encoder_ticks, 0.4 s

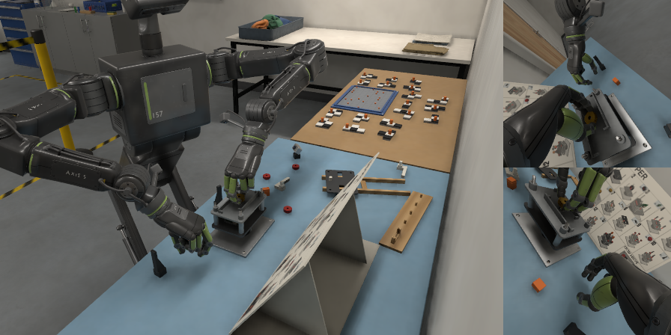R joints 97 55 -115 109 82 -34 9, 477 -169 57, 0 0 -100, 66 75 0, 31, tips 15 24 125, 24 70 125, 6 69 125, -10 40 66, -21 39 59. L joints 104 32 -110 109 88 -38 13, 442 0 123, 2 0 -100, -40 92 -1, 19, tips 15 -29 125, 24 -63 125, 7 -63 126, -10 -43 56, -22 -42 51. Torso joints 377. Base. Camera 1116 -468 673, -69 52 -50, 61 79 -2
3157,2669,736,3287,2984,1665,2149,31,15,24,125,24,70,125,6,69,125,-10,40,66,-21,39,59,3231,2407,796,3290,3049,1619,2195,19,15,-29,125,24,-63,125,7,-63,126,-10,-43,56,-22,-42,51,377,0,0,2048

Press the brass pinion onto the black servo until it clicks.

3157,2669,736,3287,2984,1665,2150,31,15,24,125,24,70,125,6,69,125,-10,40,66,-21,39,59,3226,2405,793,3289,3041,1623,2199,4,18,-42,121,23,-56,123,7,-57,123,-10,-43,56,-21,-42,50,377,0,0,2048
